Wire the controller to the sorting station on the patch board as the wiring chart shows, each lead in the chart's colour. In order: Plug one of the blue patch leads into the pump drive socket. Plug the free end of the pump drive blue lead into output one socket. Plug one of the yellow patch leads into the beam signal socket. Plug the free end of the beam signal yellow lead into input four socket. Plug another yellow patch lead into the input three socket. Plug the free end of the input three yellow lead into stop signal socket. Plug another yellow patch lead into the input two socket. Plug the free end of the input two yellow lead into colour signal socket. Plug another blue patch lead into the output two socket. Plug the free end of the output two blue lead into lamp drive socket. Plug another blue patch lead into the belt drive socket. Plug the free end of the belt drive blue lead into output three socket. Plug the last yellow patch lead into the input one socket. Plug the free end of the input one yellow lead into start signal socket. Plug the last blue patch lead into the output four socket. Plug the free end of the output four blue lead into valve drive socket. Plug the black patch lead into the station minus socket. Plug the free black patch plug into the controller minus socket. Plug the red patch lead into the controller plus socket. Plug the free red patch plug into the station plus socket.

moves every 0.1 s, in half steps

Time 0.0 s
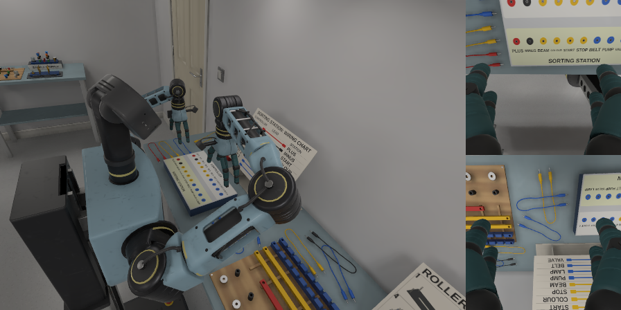C536 R502631402500600500452500588112t519434631i519566631m481566631r481434631e528588331 L450655494500600500548500412112t519566631i519434631m481434631r481566631e384632472

R498500496 L500498497
hold
hold
R500498497
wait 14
R497500497501498501500t500501500i500499500m500499500r500501500 L498498496499498499500t500499500i500501500m500501500r500499500
R494506497500490506500t500512500i500488500m500488500r500512500 L504500490490494496500t500488500i500512500m500512500r500488500
R490514499500480514500 L512502484477486492500
R484530499501462525500t500511500i500489500m500489500r500511500 L522502477460476487500t500489500i500511500m500511500r500489500
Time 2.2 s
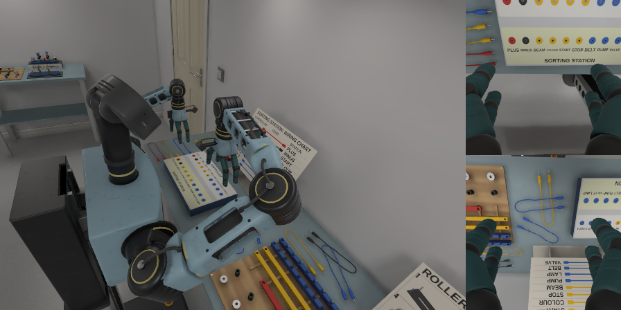C536 R501632402497600500448499585098t519443632i519558632m481558632r481442632e529590331 L450655492502600494551494414099t519557632i519442632m481442632r481558632e384632472

R480544501504446534500t500510499i500490499m500490499r500510499 L533502471446466482500t500489500i500511500m500511500r500489500
R479560502511434538500t500511498i500490500m500490500r500510500 L543500466434456479500t500489498i500511500m500511500r500489500
R477572503519428538500t500511493i500489495m500489495r500511495e535582498 L549498466430450478500t500489494i500511496m500511496r500489496
R483584503528426532500t500514486i500489489m500489489r500512489e534586488 L554498469430446478500t500489488i500511490m500511490r500489490
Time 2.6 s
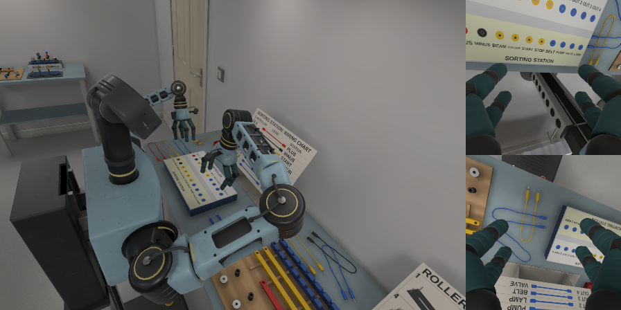C536 R497641403475597499422481560074t519456629i519546631m481546631r481454631e535602332 L458656487519590461566459437073t519544629i519454631m481454631r481546631e385632473

R487590505536428526500t500516483i500485484m500485484r500515484e529588484 L559500470431442479500t500494491i500507491m500506493r500493491
R493596504544432517500t500513486i500485484m500485484r500515484e526592475 L564504475432440482500t500496493i500505491m500505491r500495491
R499596507550436511500t500509490i500488487m500488487r500512487e523592464 L569508480430438484500t500498500i500504500m500504500r500496500
R503592508551444504500t500508495i500491491m500491491r500509491e519584460 L573512481432438485500t500492498i500513498m500514497r500487498
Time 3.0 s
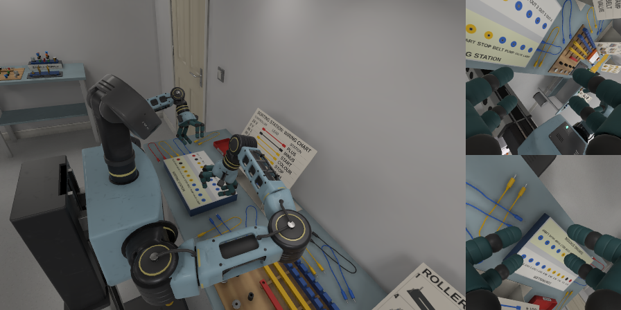C536 R495658405461592509410460515040t519473611i519529614m481529614r481471614e540618327 L470656482545565439574435486058t519537620i519462622m481462622r481538622e384635472

R504580507550454500500t500508498i500492495m500492495r500508495e512570459 L574516479432438488500t500498499i500503499m500503499r500497499
R504562504541466497500t500504499i500492497m500492497r500508497 L577520479432438491500t500495497i500509496m500509497r500491496e481526482
R503542503530476498500t500503500i500497499m500497499r500503499 L579524478430436492500t500493497i500512495m500512496r500488495
R504524501517486497500t500502499i500498499m500498499r500502499 L579522475429438494500t500504500i500495498m500495497r500505498
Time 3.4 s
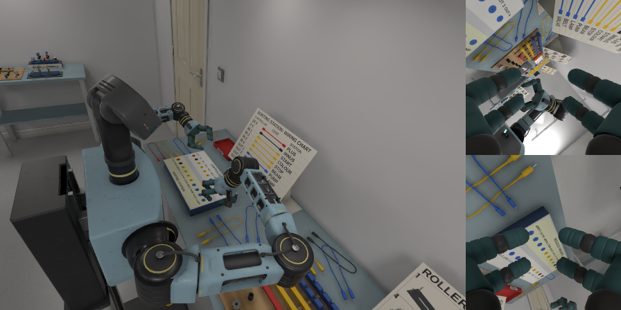C536 R496669407458588521410460485026t519479609i519522609m481522609r481479609e541628321 L483658479569539439568435534046t519532618i519470620m481470621r481530620e381639469

R503516500t500505498i500494497m500494497r500505497 L578518472429440494500
R501512501501498496500t500501499i500497499m500497499r500503499 L577510471428442495500
R500512500498498496500t500503498i500494497m500494497r500507497 L577504468426444496500m500494500
R501514501498496493500t500498501i500501501m500501501r500499501 L571496468422448498500
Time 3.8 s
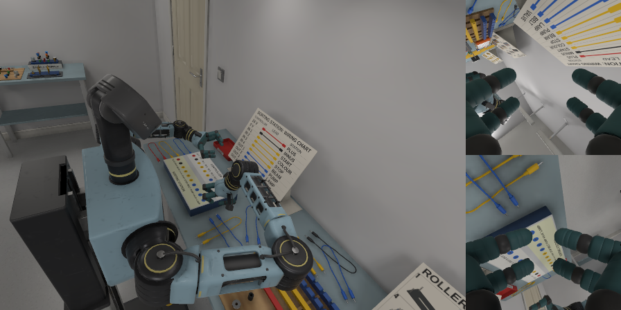C536 R497673407458588523410463479019t519483608i519517607m481517607r481483607e541630321 L499660475590511459542463583056t519536619i519465619m481464619r481535619e380645467

R503516500500494492500i500502502m500502502r500498502 L568492468421450499500
R503520500498492490500 L563486468418454502500
R504522501498490487500 L559484470417458504500
R503524503497488486500 L554486472417462507500
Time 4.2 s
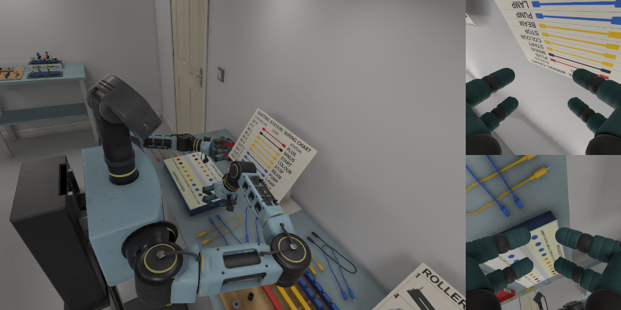C536 R497676408462590520409468475022t519481609i519519609m481519609r481481609e541630323 L512658471599497484516510598057t519537619i519464619m481463619r481536619e382652465

R503524503497488483500 L552488472414466510500
R503526503497486480500 L547494473413470514500
R504528504495484479500 L542500473414472518500
R504532504494482478500 L536510476414474524500
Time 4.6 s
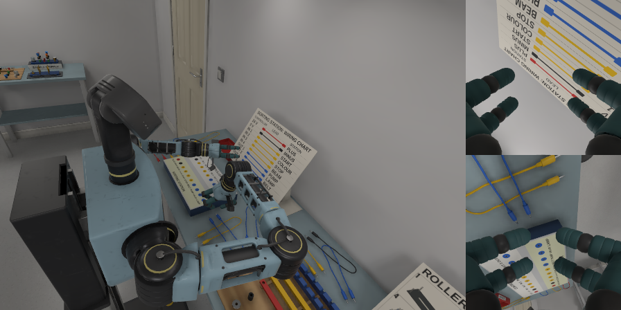C536 R498681409471594515408477467022t519481609i519519609m481519609r481481609e540629328 L521658468600502505495559580057t519537619i519464619m481463619r481536619e389659465

R504532504494482478500 L532520478417476529500
R502534504494482478500 L523530481418478535500
R502534504494480478500 L515536487421478541500e551502518
R501536501492480476500 L505540489424478546500
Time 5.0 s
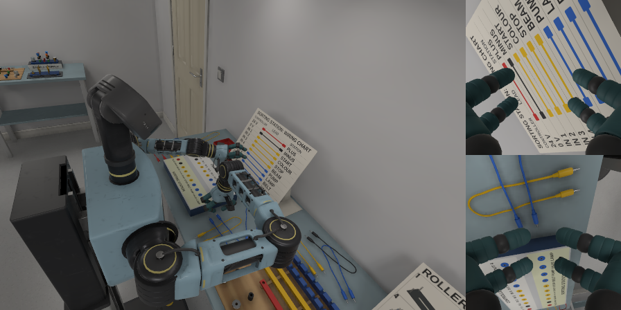C536 R499688410483598508410488457022t519481609i519519609m481519609r481481609e537628334 L526663465596526513471588539057t519537619i519464619m481463619r481536619e398660468

R503536503494482478500 L495540487428478550500
R501536501492484479500 L484534488429478554500
R501538501494484480500 L476528488432478557500
R501538501495488485500e484500532 L467516488435478557500
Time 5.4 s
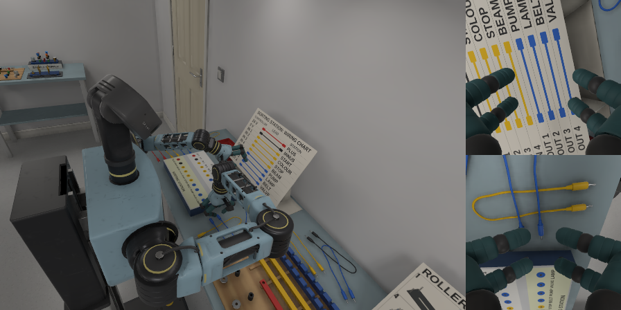C536 R500695411495600502415497448022t519481609i519519609m481519609r481481609e535629340 L523671464580559507441581493057t519537619i519464619m481463619r481536619e407660471

R501538501497490489500 L462504491441480554500
R503536500 L464494494455486545500
R499534499498498496500 L471492492468490533500
R500530497 L483502489481494523500
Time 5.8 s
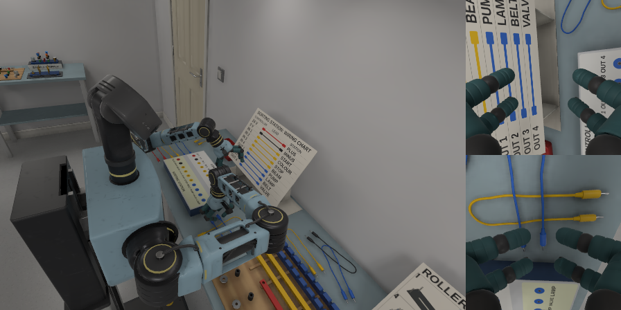C536 R501702411500600500417500444022t519481609i519519609m481519609r481481609e533630343 L517672462560579492424555465057t519537619i519464619m481463619r481536619e414658473

R499528499 L490516485488494522500
R500526497 L494532480490492531500
R500526497 L495546473490488543500
R501524499 L495556470493482557500
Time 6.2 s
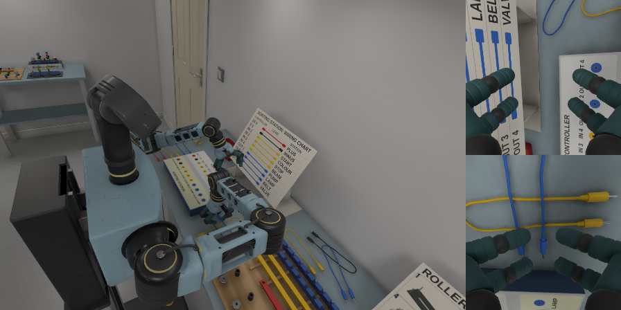C536 R501707411500600500417500445022t519481609i519519609m481519609r481481609e532632344 L515677459546588488417537458057t519537619i519464619m481463619r481536619e420659472

R500524497 L495560465499478565500e599494486
R499520499 L495556465509476563500e595480490
R500516497 L495550468517478555500e580470493
R500512497 L494540475517484538500e559474495
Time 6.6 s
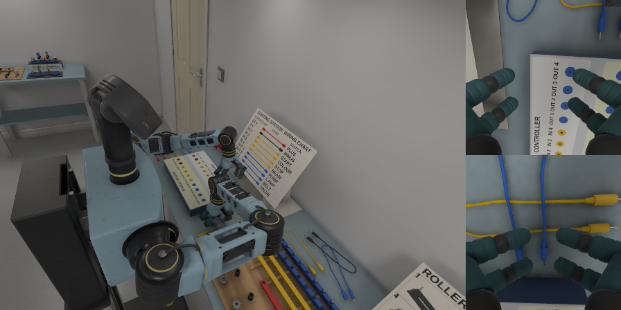C536 R501711411500600500417500445022t519481609i519519609m481519609r481481609e532634345 L514688454511599494416506446057t519537619i519464619m481463619r481536619e436657471

R498508496 L494528483512488525500e538484495
R497504497 L494516489e520492497
L497506494
hold
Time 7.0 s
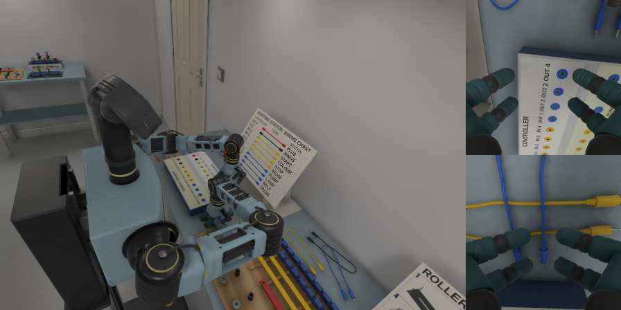C536 R501712411500600500417500445022t519481609i519519609m481519609r481481609e531635345 L513692452500600500419500442057t519537619i519464619m481463619r481536619e441654470

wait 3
L498498496
R498498496 L500498494
hold
hold
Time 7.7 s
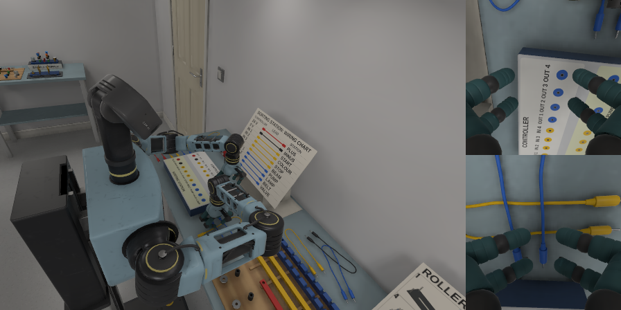C536 R501712411500600500417500445022t519481609i519519609m481519609r481481609e532635345 L513692452500600500419500442057t519537619i519464619m481463619r481536619e441654470

hold
R500514497t500504500i500496500m500496500r500504500
R500528497t500503498i500494497m500494497r500506497
R500540497t500503500i500496500m500496500r500504500
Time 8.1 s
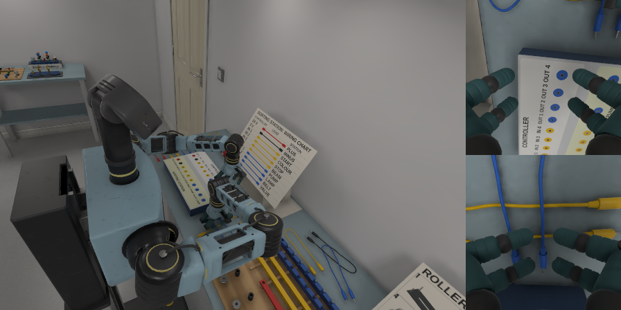C536 R501715411500600500417500445015t519484608i519516608m481516608r481485608e531636345 L513692452500600500418500442057t519537619i519464619m481463619r481536619e441654470

R501540499t500504498i500493496m500493496r500507496
R499534499t500500501i500500501m500500501r500500501
R499524499t500503498i500494497m500494497r500506497
R497514497t500503502i500497502m500497502r500503502
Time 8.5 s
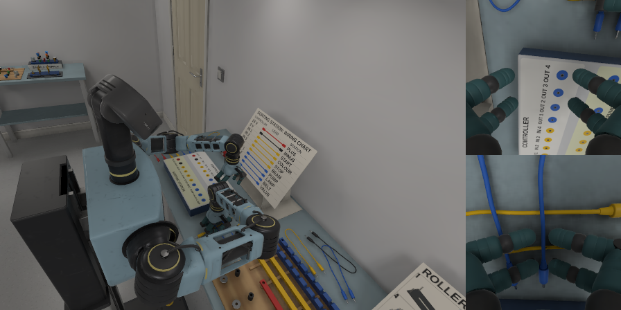C536 R501721411500600500417500445009t519486607i519512607m481512607r481489607e530639345 L513692452500600500418500442057t519537619i519464619m481463619r481536619e441654470

R500508497
R500504497t500503502i500497502m500497502r500503502
Rt500505500i500496501m500496501r500504501
Rt500505500i500495500m500501500r500499500
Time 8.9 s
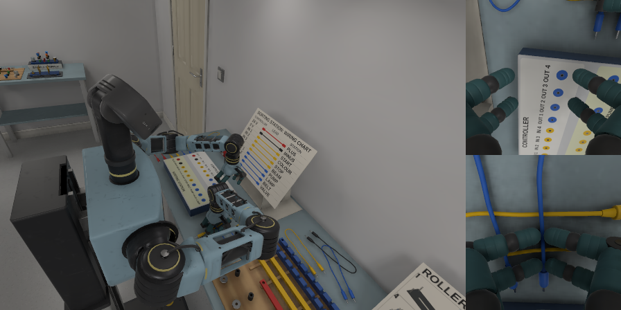C536 R501721411500600500417500445001t519491609i519508609m481509609r481491609e530640345 L513692452500600500419500442057t519537619i519464619m481463619r481536619e441654470

Rt500505500i500495500
Rt500505500i500495500
Rt500502499i500497498m500497499r500503499
Rt500507494i500489491m500489492r500511492
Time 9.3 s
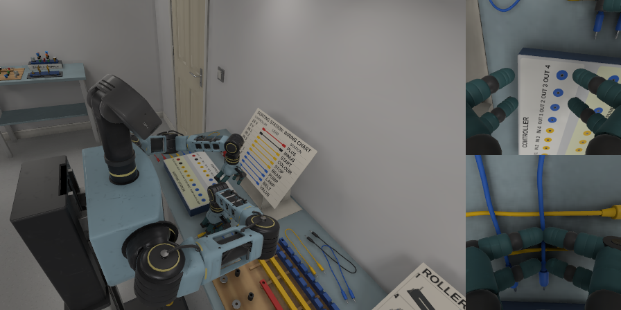C536 R501721411501600500417500445000t519493610i519507610m481509609r481491609e530640345 L513692452500600500419500442057t519537619i519464619m481463619r481536619e441654470

Rt500512489i500482483m500482485r500518485
Rt500513487i500480480m500481482r500519482
Rt500511490i500483484m500484486r500516486
R500496497i500484485m500486488r500515488
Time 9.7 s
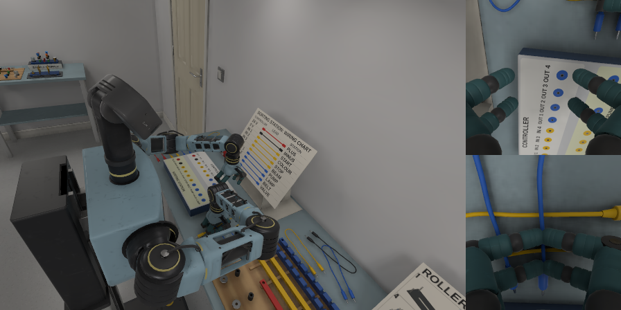C536 R501721411500600500417500445000t519494608i519504608m481506606r481494606e530640345 L513692452500600500418500442057t519537619i519464619m481463619r481536619e441654470

R500492497t500509492i500486487m500487490r500513490
R499484499t500509493i500487488m500488491
R499480499t500506495i500490492m500491494r500509494
R499476499t500506496i500491493m500492494r500508494
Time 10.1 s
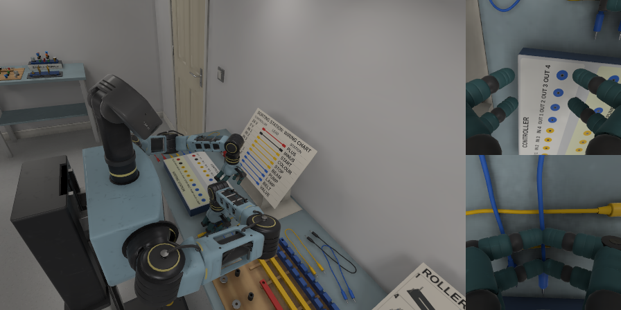C536 R501719411501600500417500445000t519494608i519505608m481506607r481494608e530639345 L513692452500600500419500442057t519537619i519464619m481463619r481536619e441654470

R500474497
R500480497m500492494
hold
hold
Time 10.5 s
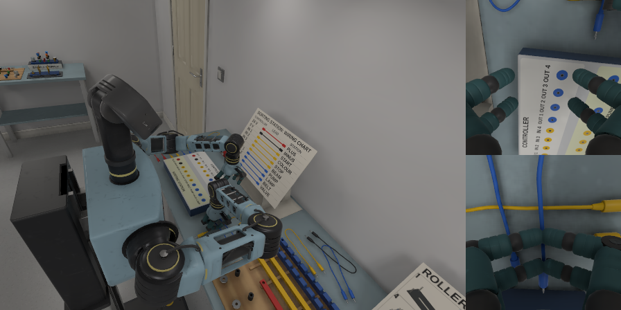C536 R501716411500600500417500445000t519494608i519505608m481506607r481494608e531638345 L513692452500600500419500442057t519537619i519464619m481463619r481536619e441654470

hold
R493486493500498500500 L497500486500502500500
R483474486501494501500 L495500473e504494501
R461466471503478497500e508474494 L493502455501504499500e506492503
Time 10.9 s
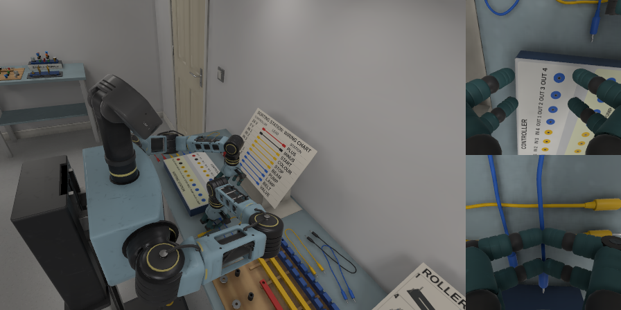C536 R499713410500600500418500443000t519494608i519505608m481506607r481494608e531637344 L512692449500600500418500443057t519537619i519464619m481463619r481536619e441654470

R441470458504462496500e507472496 L491502439503504497500e508494500
R423478447503446491500t500507495i500490492m500491493r500509493 L489504421503502497500e514494497
R416486443501438490500t500508493i500488489m500489491r500511491 L487504408501498496500e521498492
R413490440498432490500t500510492i500486487m500487489r500513489 L486504401501496499500e529500486
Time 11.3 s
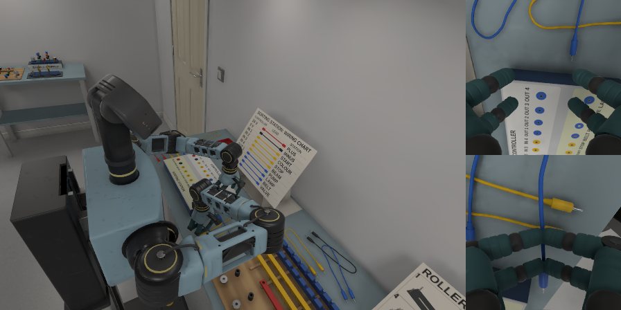C536 R486710401505600503441506420000t519494608i519505608m481506607r481494608e532632345 L511693435503600502418503443057t519537619i519464619m481463619r481536619e443653470

R416490440496434493500t500511491i500485485m500486487r500514487 L486506401499494501500e538496483
R422486437494448503500t500512490i500483484m500484486r500516485 L488504411e538498481
R435484438493466513500t500513489i500482482m500483484r500517483 L491504425497498503500e533502479
R460480446493480513500 L493502444497502503500e526502484
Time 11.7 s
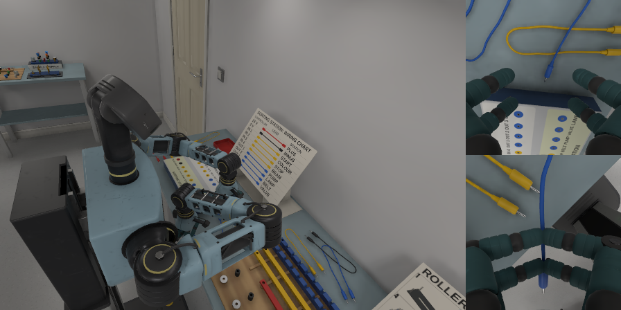C536 R473707390503600502467503406000t519495608i519504608m481506607r481494608e531630347 L509694421501600501419502441057t519537619i519464619m481463619r481536619e449653467

R486480459495486509500 L495502459497502503500e518498490
R501484476 Le510496495
R501492490
Rt500510491i500484486m500485487r500515487
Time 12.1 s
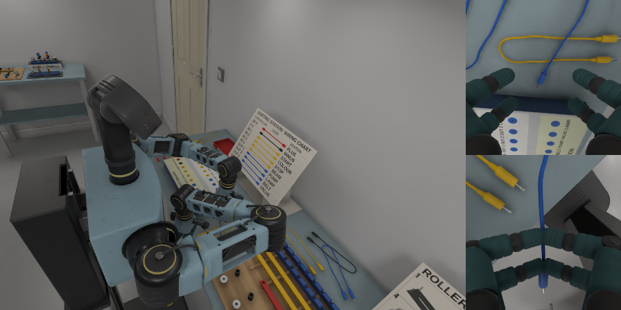C536 R473705386500600500472500404000t519495608i519504608m481506607r481494608e532629344 L508694417500600500419500442057t519537619i519464619m481463619r481536619e451653465

Rt500508494i500488490m500489491r500511491 L499500499
Rt500506496i500491493m500492494r500508494
hold
Lt500492494i500508493m500509493r500492493
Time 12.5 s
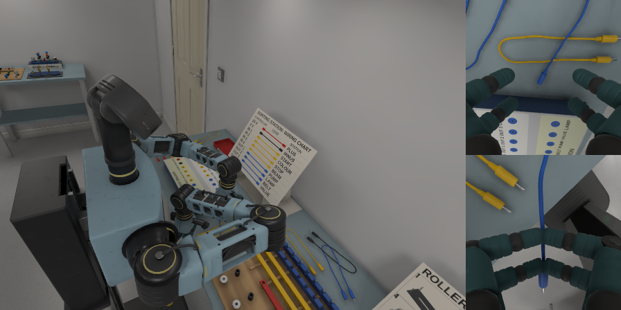C536 R472705387500600500472500404000t519494609i519505609m481506608r481494608e532629344 L508694417500600500419500442056t519536619i519464619m481463619r481536619e451653465

L497510497499508504500t500488490i500512490m500512490r500488490
L494526497497516506500t500489491m500511491
L490542496497532506500t500491495i500509495m500509495r500491495
Ri500490492 L489554495497544503500t500499500i500501500m500501500r500499500
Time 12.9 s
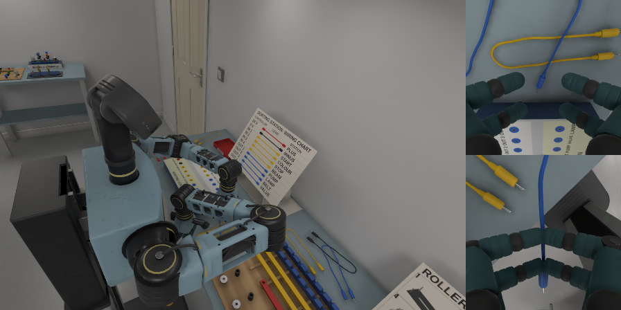C536 R473705387500600500472500404000t519494609i519505609m481506608r481494608e532629344 L507699416497600499412497453031t519523609i519476610m481476610r481524610e451654465

L487558496499550499500t500496498i500507497m500507497r500493497
L486558495501546496500t500496500i500505499m500505499r500495499
L487550496501536493500t500494497i500509495m500510495r500491495
L490540496501524496500t500498500i500502500m500502500r500498500
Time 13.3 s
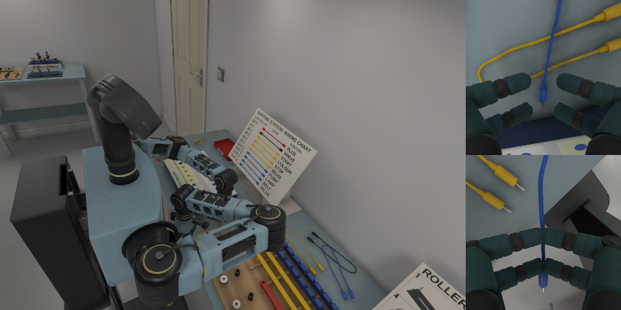C536 R472705387500600500472500404000t519494609i519505609m481506608r481494608e532629344 L506709416499600500403499478020t519519608i519482607m481483608r481518607e448656465

L493524496500512497500t500496497i500507496m500507496r500493496
Lt500501501i500498502m500498502r500502502
hold
Lt500502502
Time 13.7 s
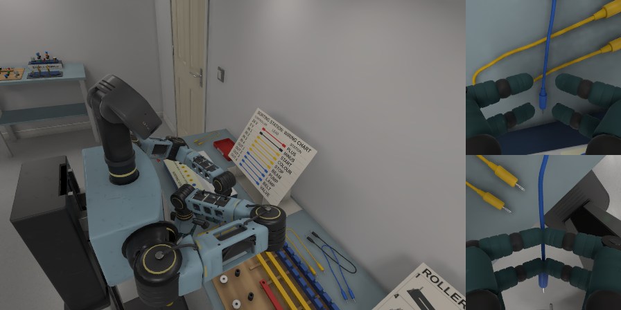C536 R472705387500600500472500404000t519494609i519505609m481506608r481494608e532629344 L505712416500600500402500481020t519519608i519482608m481483608r481518608e447657465

hold
L499502499t500496501i500503501m500503501r500497501
L499516501t500497498i500506497m500506497r500494497
L499532501t500497500i500503500m500503500r500497500
L499540504t500495497i500507496m500507496r500493496
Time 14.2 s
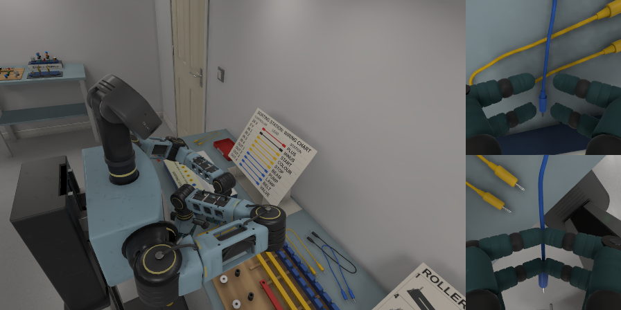C536 R472705387500600500472500404000t519494609i519505609m481506608r481494608e532629344 L505714416500600500402499481014t519516608i519485608m481486608r481515608e447658465

L499540501t500501501i500499501m500500501r500501501
L497532500t500497498i500506497m500505497r500494497
L499524499t500497502i500503502m500503502r500497502
L499516499501502499500
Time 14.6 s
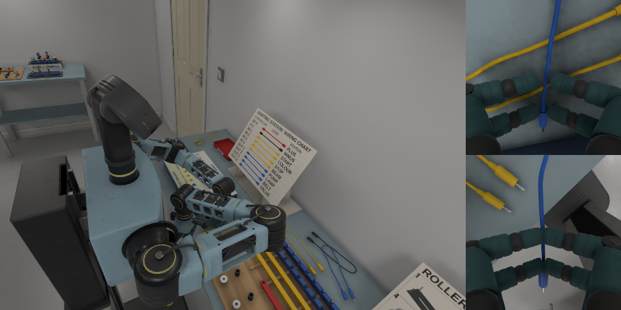C536 R472705387500600500472500404000t519494609i519505609m481506608r481494608e532629344 L505721417500600500402500481008t519513607i519489607m481489607r481511607e446660464

L499510499t500497501i500503502m500503502r500497502
Lt500495500i500504501m500499501r500501501
Li500504501
Lt500496501i500504501
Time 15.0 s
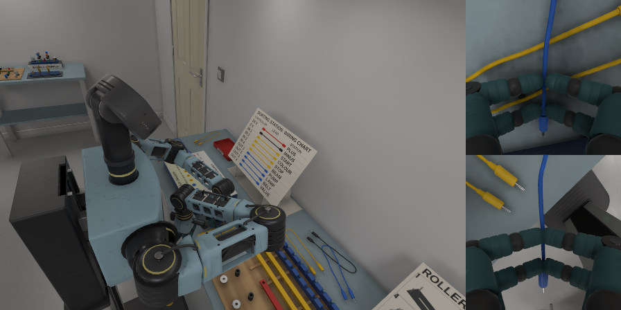C536 R472705386500600500472500404000t519494609i519505609m481506608r481494608e532629344 L505721417500600500402500482000t519508608i519492609m481490608r481510608e446660464

Lt500496501i500504501
Lt500500501i500501500
Lt500495496i500508494m500509495r500492495
Lt500490491i500515486m500516487r500484488
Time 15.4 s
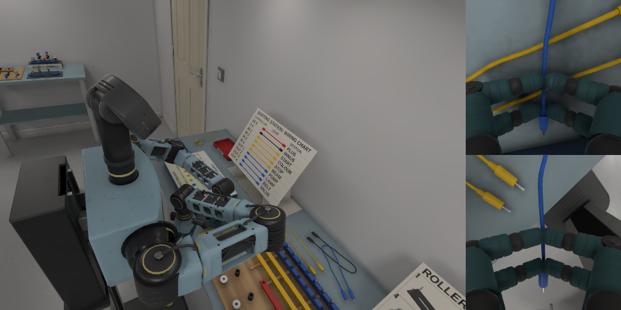C536 R472705387500600500472500404000t519494609i519505609m481506608r481494608e532629344 L505721417500600500402500482000t519507609i519493609m481490608r481510608e445660464

Lt500487487i500520480m500520481r500480482
Lt500488489i500519482m500518483
Lt500490491i500516485m500514488r500486488
L499498499
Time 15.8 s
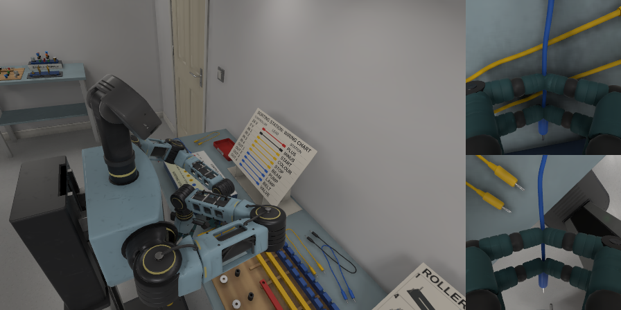C536 R472705386500600500472500404000t519494609i519505609m481506608r481494608e532629344 L505722416500600500402500482000t519506607i519496607m481494606r481507606e446660464

L499494499t500489491m500515487r500485487
L499486499i500517484
L500480500t500491493i500514488m500513490r500487490
L499474499t500493495i500511492m500509493r500491493
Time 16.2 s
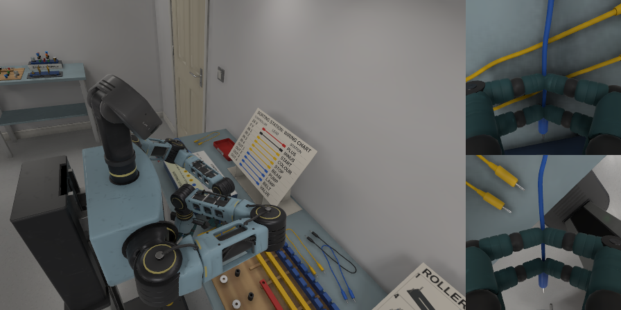C536 R473705387500600500472500404000t519494609i519505609m481506608r481494608e532629344 L505720417500600500402500481000t519506607i519496607m481494607r481507607e446660464

L499474499t500495497i500508494m500507495r500493495
Lr500493495
L500490497t500494496
Li500509493
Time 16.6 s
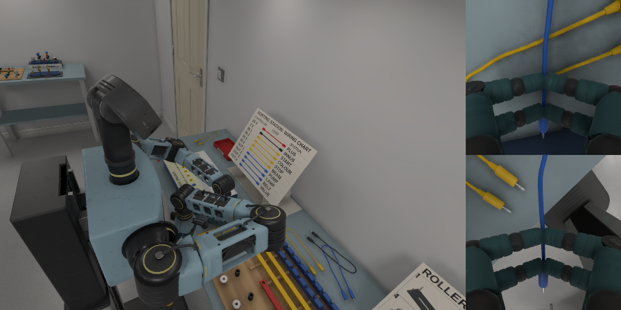C536 R472705387500600500472500404000t519494609i519505609m481506608r481494608e532629344 L505717417500600500402500481000t519506608i519495608m481494607r481507607e446659465

hold
hold
R499484499 L499484499e506488505
R499466499 L499466499
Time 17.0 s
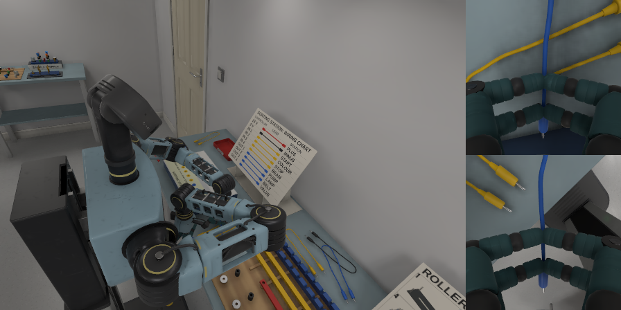C536 R472704387500600500472500404000t519494609i519505609m481506608r481494608e532629344 L505715417500600500402500481000t519506608i519495608m481494607r481507607e446659465

R499440499 L499440499
R497420497 L499420499
R500400497t500508494i500488490m500490492r500511492 L500398497t500493495i500511491m500509493r500491493
R500388497t500509493i500486488m500488490r500512490 L500386497t500491493i500513489m500511491r500489491
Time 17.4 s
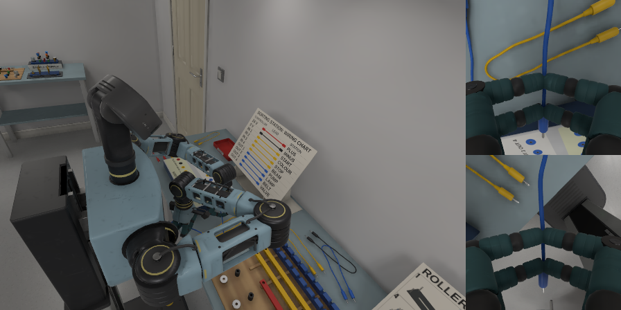C536 R472689387500600501472501404000t519494609i519505609m481506608r481494608e533623343 L505700417501600500402501481000t519506608i519495608m481494607r481507607e448654467

R500388497t500510491i500485486m500486488r500514488 L500388497t500490492i500515487m500513489r500487489e524452509
R497400497t500512490i500483484m500484486r500516486 L499400499t500489491i500516485m500515487r500485487e524438512
R499424499t500513488i500482481m500483484r500517483 L499424499t500488490i500518483m500516485r500484485e520434514
R499448499i500481480m500482483r500518482 L499446499t500488489i500518482m500517484r500483484e514444511
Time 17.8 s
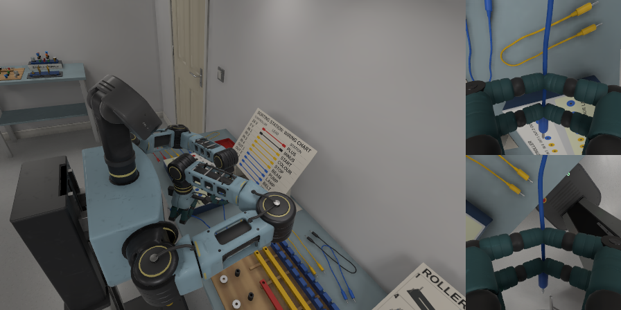C536 R472674386500600501472501404000t519495608i519505609m481506608r481494608e534615341 L505685417501600500402501482000t519505608i519495608m481494607r481507607e451644469

R499470499 L499470499t500488489e509464505
Rt500512490i500482483m500484485r500517484 Lt500489490i500517483m500516485r500484485
Rt500509492i500486487m500487489r500514488 Lt500491493i500514488m500512490r500487490
R499500499t500507495i500489491m500491493r500510492 Lt500494495i500510492m500508493r500491493
Rt500506495i500490492r500509493 Lt500494496i500509493m500507494r500492494
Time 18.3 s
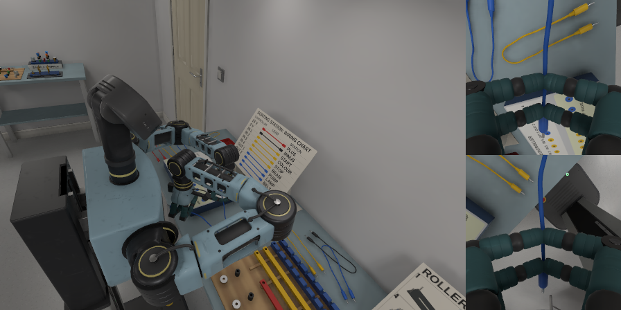C536 R472670387500600500472500404000t519494609i519505609m481506608r481494608e533614341 L505682417500600500402500482000t519506608i519495608m481494607r481507607e452640470

hold
Rm500492494
Lm500508494
R499498504501498499500 L501500501497496500500
R501498520505494494500 L506500508494492497500
R501496540511486488500 L512502517487484493500
